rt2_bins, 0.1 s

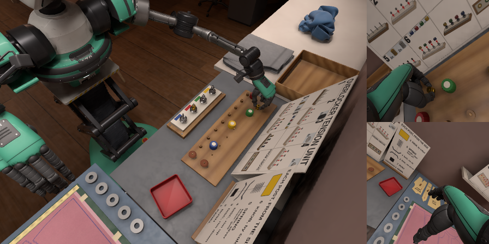R 452 -281 1122, 0 0 -100, 100 0 0, 96, tips 15 -12 123, 21 106 124, 4 106 125, -13 107 122, -28 104 102. L 655 400 832, 0 0 -100, -100 0 0, 4, tips 15 -32 124, 16 -58 126, 6 -44 70, -10 -40 62, -21 -40 56. Base. Camera 793 -237 1525, -39 43 -81, 76 65 -3

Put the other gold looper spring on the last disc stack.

0 128 128 128 128 128 128 0 128 128 128 128 128 128 128 128 128 128 128 128 128 128 128 128 128 135 128 128 128 255 128 128 128 128 128 128 128 128 127 128 127 127 128 128 128 128 128 128
